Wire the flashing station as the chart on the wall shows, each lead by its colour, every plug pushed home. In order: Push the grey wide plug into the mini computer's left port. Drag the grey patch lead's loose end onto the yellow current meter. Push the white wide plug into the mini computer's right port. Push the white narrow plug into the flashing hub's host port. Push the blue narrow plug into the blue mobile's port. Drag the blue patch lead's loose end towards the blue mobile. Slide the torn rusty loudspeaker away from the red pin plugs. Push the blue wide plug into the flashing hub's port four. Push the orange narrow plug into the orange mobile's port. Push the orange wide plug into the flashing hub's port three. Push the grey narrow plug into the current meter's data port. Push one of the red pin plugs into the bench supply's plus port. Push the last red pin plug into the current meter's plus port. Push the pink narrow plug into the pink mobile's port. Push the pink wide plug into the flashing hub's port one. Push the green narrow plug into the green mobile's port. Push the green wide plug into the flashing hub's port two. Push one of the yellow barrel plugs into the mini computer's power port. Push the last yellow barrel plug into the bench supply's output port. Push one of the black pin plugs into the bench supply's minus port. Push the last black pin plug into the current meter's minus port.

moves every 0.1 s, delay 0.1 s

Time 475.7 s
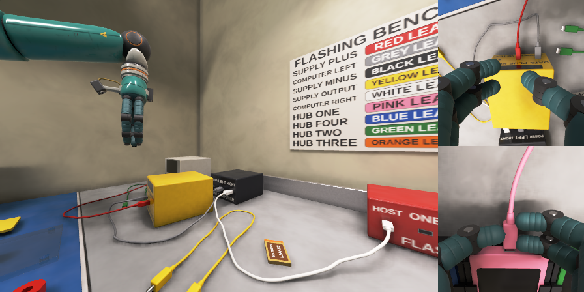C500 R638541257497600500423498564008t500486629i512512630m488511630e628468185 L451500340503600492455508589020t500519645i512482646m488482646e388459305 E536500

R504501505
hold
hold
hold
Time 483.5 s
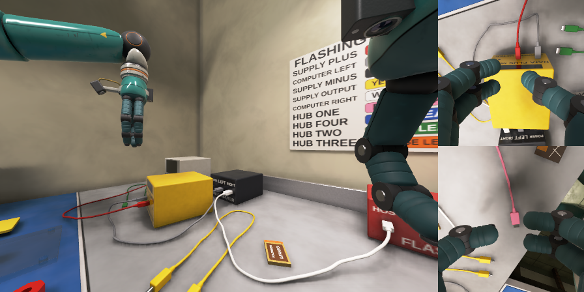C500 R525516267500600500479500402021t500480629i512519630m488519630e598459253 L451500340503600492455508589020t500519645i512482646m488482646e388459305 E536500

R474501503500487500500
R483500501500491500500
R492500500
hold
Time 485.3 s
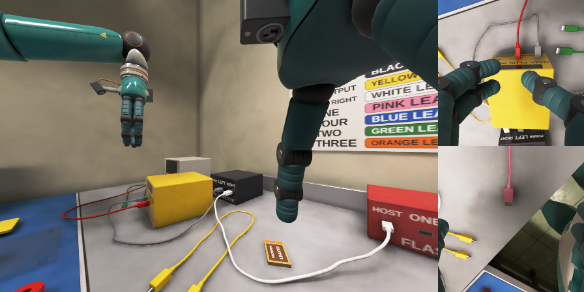C500 R517517267500600500493500400121t500430646i512569647m488568647e591460258 L451500340503600492455508589020t500519645i512482646m488482646e388459305 E536500

R501511501t500507499i500490499m500489499
R501513500t500506500i500490500m500488500
R501515500t500505500i500489500m500488500
R500515500t500506500i500488500m500487500
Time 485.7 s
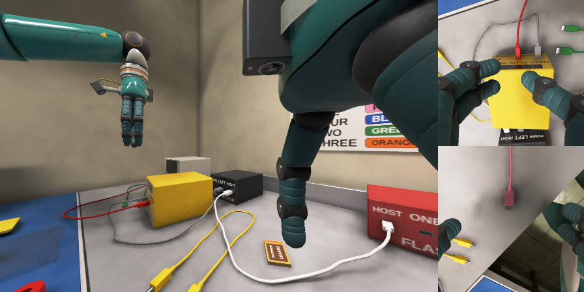C500 R517521268500600500493500400095t500442646i512556647m488554646e591462258 L451500340503600492455508589020t500519645i512482646m488482646e388459305 E536500

R500515500t500507500i500489500m500488500
R500515500t500508500i500488500m500488500
R501515501t500509500i500488500m500488500
R500514501t500509500i500488500m500488500
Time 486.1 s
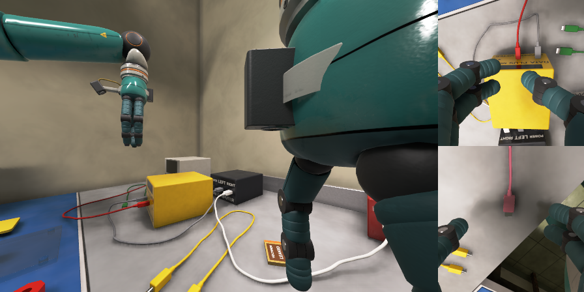C500 R517529268500600500493500400072t500450646i512541647m488538647e592468259 L451500340503600492455508589020t500519645i512482646m488482646e388459305 E536500

R500514501t500509500i500488500m500488500
R499513501t500509500i500488500m500488500
R499511501t500511500i500488500m500495500
R500508500t500512500i500494500m500495500
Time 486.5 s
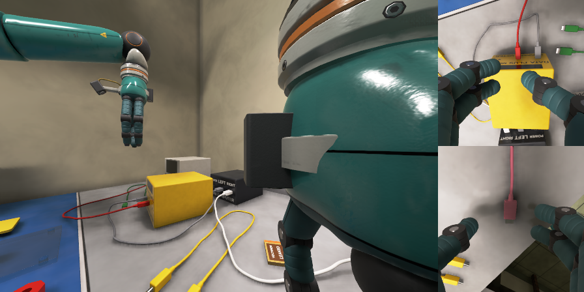C500 R517534268500600500493500400050t500460646i512529647m488526647e591471260 L451500340503600492455508589020t500519645i512482646m488482646e388459305 E536500

R500506500t500512500i500495500
R500503500500499500500t500509500i500499500m500499500
Rt500504499i500495499m500496499
Rt500504500i500499500m500499500
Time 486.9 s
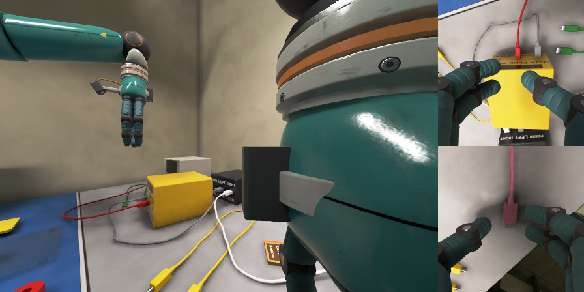C500 R517537268500600500494500400030t500474646i512521647m488521647e591473260 L451500340503600492455508589020t500519645i512482646m488482646e388459305 E536500

Rt500504499i500497499m500498499
R500501500t500503500i500501500m500501500
R501505501t500503499i500498499m500498500
R501510501500501500500t500501500i500501500m500501500
R501512500
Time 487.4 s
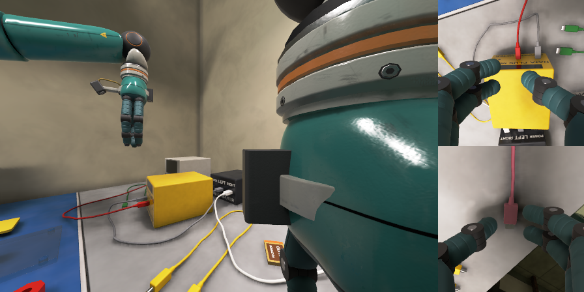C500 R517538268500600500494500400024t500478645i512519646m488520646e591473260 L451500340503600492455508589020t500519645i512482646m488482646e388459305 E536500

R500513499m500501501
R500512499
R500511499e500503500
R500508500
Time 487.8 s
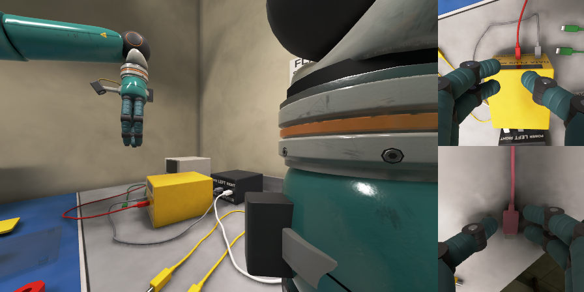C500 R517544268500600500493500400025t500478645i512520646m488521647e591477260 L451500340503600492455508589020t500519645i512482646m488482646e388459305 E536500

R500505500
R499504500
R499503500
R500502500
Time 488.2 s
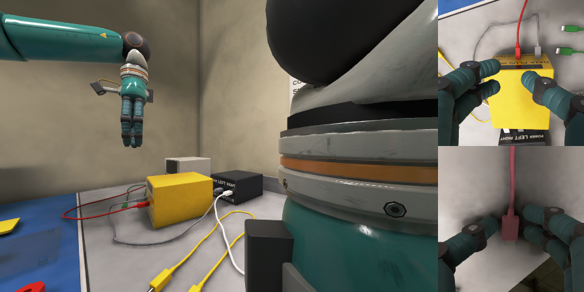C500 R514544267500600500492500400024t500478645i512520646m488520647e587476258 L448499339503600492456508589020t500519645i512482646m488482646e385457305 E536500

hold
Rm500501500
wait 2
R499501501
R498501501t500500501
hold
Rt500499501
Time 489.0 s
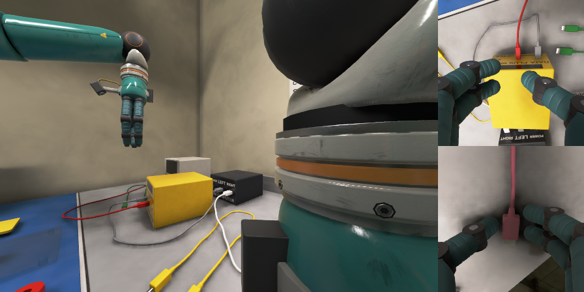C500 R513544267500600500492500400024t500479645i512520646m488520646e587476258 L448498339503600492456508589020t500519645i512482646m488482646e385457305 E536500

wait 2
Rt500505500i500496500m500496500
hold
Rm500495500
Rt500505500i500496500m500495500
Rt500505500i500496500m500495500
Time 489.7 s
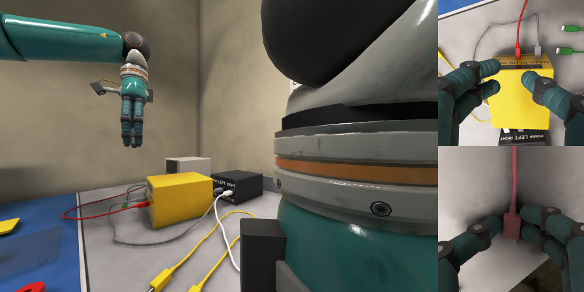C500 R513544267500600500492500400017t500483645i512517646m488517646e587476259 L448499339503600492456508589020t500519645i512482646m488482646e385457305 E536500

Rt500505500m500495500
Rt500503499i500499500m500499500
Rt500508497i500496498m500495498
Rt500512494i500492497m500492496
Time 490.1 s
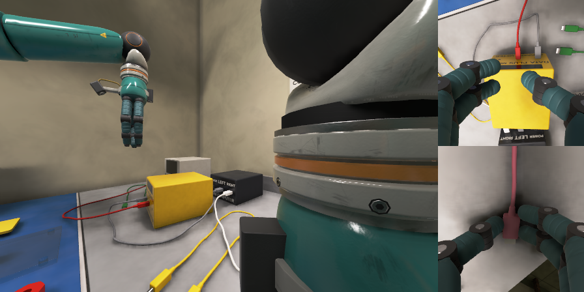C500 R513544267500600500492500400013t500484646i512515647m488514647e587476259 L448499339503600492456508589020t500519645i512482646m488482646e385457305 E536500

Rt500513494i500491496m500491496
Rt500513495i500491497m500490496
R500500500
R500497500
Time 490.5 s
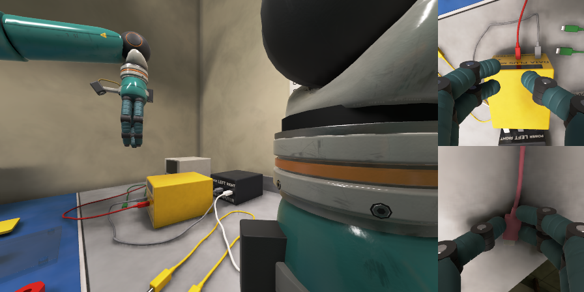C500 R513544267500600500492500400009t500487645i512513645m488514646e587476259 L448498339503600492456508589020t500519645i512482646m488482646e385457305 E536500

R501494500t500511496i500493498m500491497
R501492500t500508497i500495499m500493498
R500491500
R500490500i500494498
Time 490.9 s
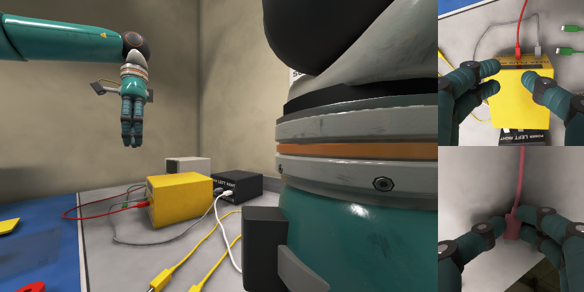C500 R513542267500600500492500400010t500487645i512513646m488514647e587475258 L448498339503600492456508589020t500519645i512482646m488482646e385457305 E536500

R500491500
hold
hold
hold
